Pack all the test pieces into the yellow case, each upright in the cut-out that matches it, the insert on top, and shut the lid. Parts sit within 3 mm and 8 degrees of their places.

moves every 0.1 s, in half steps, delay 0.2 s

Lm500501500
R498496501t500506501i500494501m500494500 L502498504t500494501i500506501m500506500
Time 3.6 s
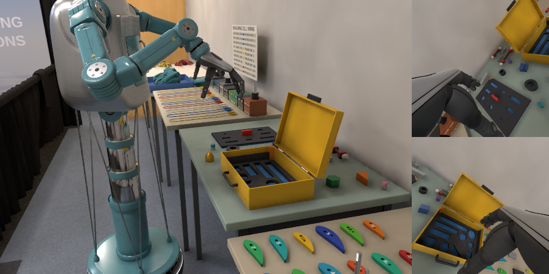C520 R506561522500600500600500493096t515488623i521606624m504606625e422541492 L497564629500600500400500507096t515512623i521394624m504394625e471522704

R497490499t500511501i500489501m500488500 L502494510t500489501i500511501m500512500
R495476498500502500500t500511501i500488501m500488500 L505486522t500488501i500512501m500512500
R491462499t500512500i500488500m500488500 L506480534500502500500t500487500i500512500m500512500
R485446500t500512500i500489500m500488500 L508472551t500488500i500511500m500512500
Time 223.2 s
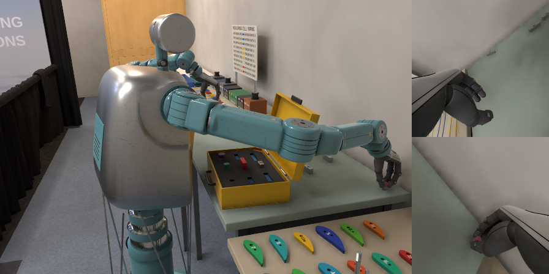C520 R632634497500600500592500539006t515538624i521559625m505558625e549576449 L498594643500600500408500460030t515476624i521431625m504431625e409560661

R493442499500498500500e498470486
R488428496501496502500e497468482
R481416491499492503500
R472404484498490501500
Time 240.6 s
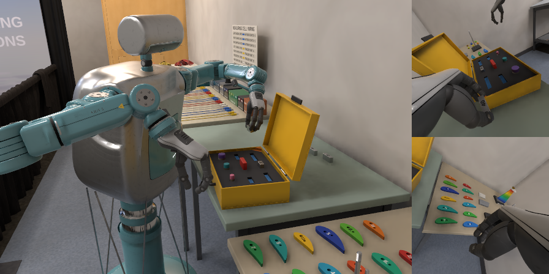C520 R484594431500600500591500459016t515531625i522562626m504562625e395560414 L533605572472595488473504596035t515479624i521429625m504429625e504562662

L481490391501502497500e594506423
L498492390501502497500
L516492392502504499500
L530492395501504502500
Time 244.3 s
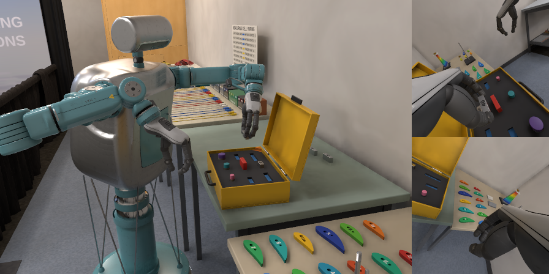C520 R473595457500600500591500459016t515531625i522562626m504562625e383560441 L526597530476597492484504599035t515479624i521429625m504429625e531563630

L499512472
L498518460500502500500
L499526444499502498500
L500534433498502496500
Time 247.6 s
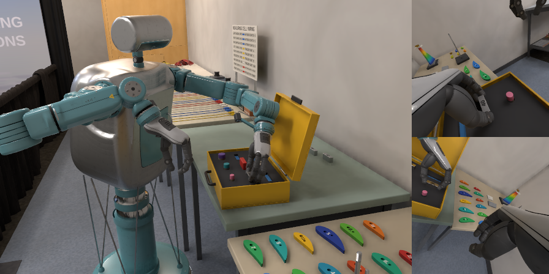C520 R473595457500600500591500459016t515531625i522562626m504562625e383560441 L525620494465594493485502599035t515479624i521429625m504429625e523576591

hold
hold
L503506501t501492499i500505499m500503500
Lt499500500i500500501m500500501
Lt500501500i500499500m500499500
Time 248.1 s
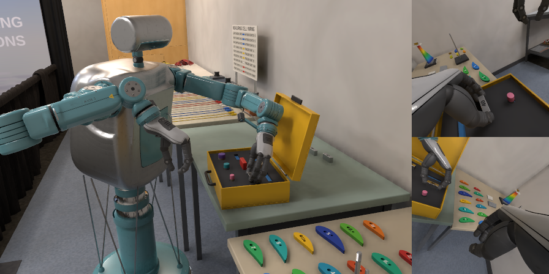C520 R473594457500600500591500459016t515531625i522562626m504562625e383560441 L526620494459591492486502599035t515479624i521430625m504429624e522578590

Lt500501500i500498500m500498500
Lt500501499i500498499m500497500
L503502501t500502500i500497500m500496501
L502498499t500503500i500497500m499494501
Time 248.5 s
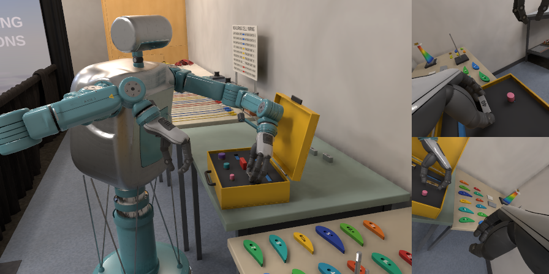C520 R473595457500600500591500459016t515531625i522562626m504562625e383560441 L526620494459591492485502599038t515482625i521428626m505429624e522578590

L502492499m499493501
L500482500t500501500m499494501
L501474502502502499500i500498500m500499500
L500472504t500499500
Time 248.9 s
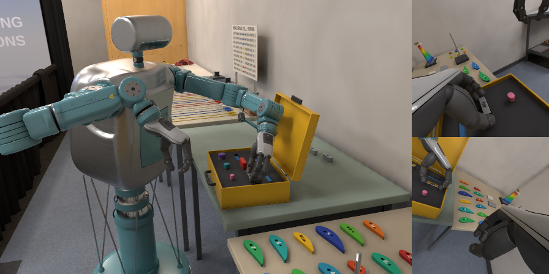C520 R473595457500600500591500459016t515531625i522562626m504562625e383560441 L526619494460591492485502599045t515484625i521425625m504424625e522578590

L500474504
L500480506
L500488504500498500500
hold
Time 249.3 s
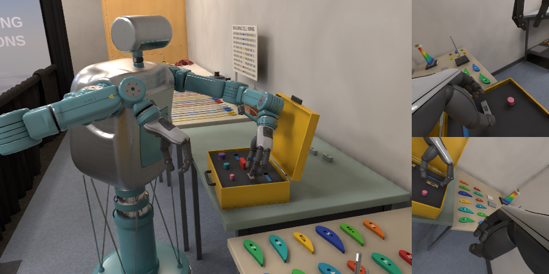C520 R473594457500600500591500459016t515531625i522562626m504562625e383560441 L526614495460591493486501599046t515484625i521423625m504423625e523575591

hold
hold
L504500505500498500500t500494500i500505500m500504501e505494511
L507500512499496498500
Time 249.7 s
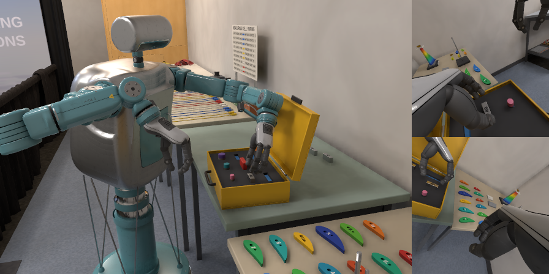C520 R473595457500600500591500459016t515531625i522562626m504562625e383560441 L526612495460591493485501599046t515484625i521423625m504423625e524574592

L511500526501490497500i500505500m500505500
L510498541503486497500i500501500m500501500
L507492560505482496500t501493499i500505499m500503499
L501486575503480497500t500499500i500501500m500501500
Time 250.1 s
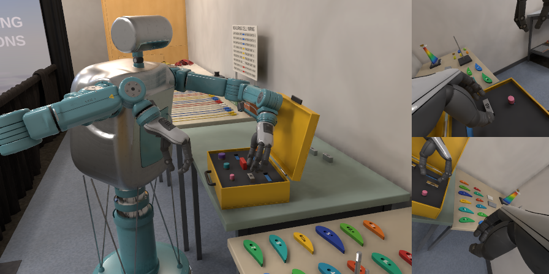C520 R473595457500600500591500459016t515531625i522562626m504562625e383560441 L527612498461592492482501598036t515479625i521428625m504427626e526573596

L495480588502480495500t500494498i500505499m500503499e520472602
L490476597502478495500t500502500i500499500m500501500
L488474602503478497500
L491476605504478498500i500498501
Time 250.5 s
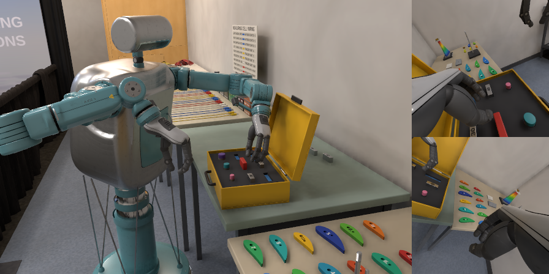C520 R473594457500600500591500459016t515531625i522562626m504562625e383560441 L528610513466593488468500595030t515475624i521431625m504429625e530570614

L498476607504476498500
L503478607505474496500
L509482607505474496500e472478600
L519486605505472496500
